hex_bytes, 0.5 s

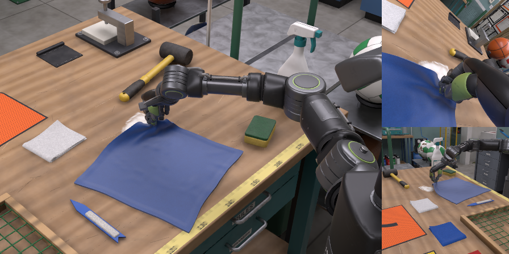R -80 928 1238, 0 100 0, -45 0 89, 0, tips 16 45 111, 25 54 111, 7 61 114, -11 55 112, -28 56 99. Camera 977, 1 61 79, 100 -2 0

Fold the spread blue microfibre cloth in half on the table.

6AF63067280B80739DFFF80180E8038027F17F87F57EC7FE8007F17F47FF7EB7FC
